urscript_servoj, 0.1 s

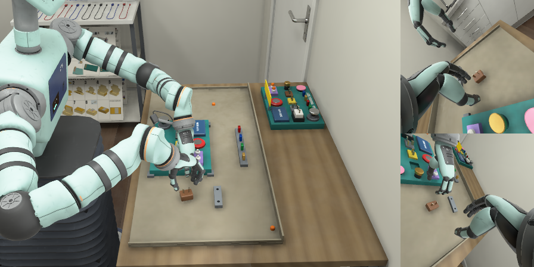R joints 38 83 -22 119 99 -71 33, 484 -290 948, 0 0 -100, 85 52 0, 39, tips 12 14 105, 18 65 106, 4 65 105. L joints 73 11 -51 81 82 -82 23, 482 -151 879, -1 1 -100, -30 95 1, 41, tips 13 -13 104, 18 -66 105, 3 -66 105. Torso joints 205. Base. Camera 513 -1069 1670, 1 81 -59, 100 -2 -1
servoj([0.6687, 1.4404, -0.3816, 2.0791, 1.7316, -1.2414, 0.5770]) # right
rq_move(133) # right
set_thumb([0.012, 0.014, 0.105]) # right
set_index([0.018, 0.065, 0.106]) # right
set_middle([0.004, 0.065, 0.105]) # right
servoj([1.2716, 0.1860, -0.8828, 1.4133, 1.4244, -1.4368, 0.3950]) # left
rq_move(126) # left
set_thumb([0.013, -0.013, 0.104]) # left
set_index([0.018, -0.066, 0.105]) # left
set_middle([0.003, -0.066, 0.105]) # left
set_torso([0.205])
set_base([0.000, 0.000, 0.0000])

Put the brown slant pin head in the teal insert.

servoj([0.6694, 1.4397, -0.3817, 2.0798, 1.7313, -1.2415, 0.5781]) # right
set_middle([0.004, 0.064, 0.105]) # right
servoj([1.3129, 0.0700, -0.8894, 1.2400, 1.4066, -1.3642, 0.2718]) # left
set_thumb([0.013, -0.012, 0.104]) # left
set_base([0.000, 0.000, 0.0004])
